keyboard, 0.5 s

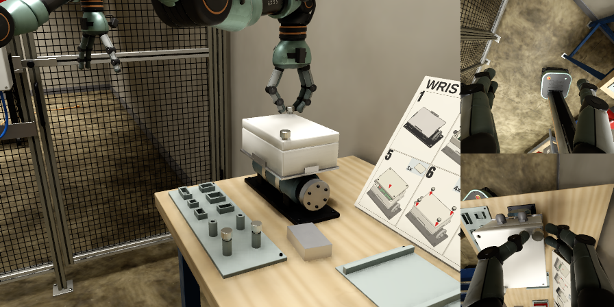R 136 205 881, 0 100 0, 94 0 35, 25, tips 0 -21 145, 12 20 147, -12 20 146. L -381 142 1145, 0 100 0, 82 0 -57, 126, tips 0 75 145, 12 -74 147, -12 -74 147. Base. Camera 384, 0 34 94, 100 1 0

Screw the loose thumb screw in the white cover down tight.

R> r1 q57
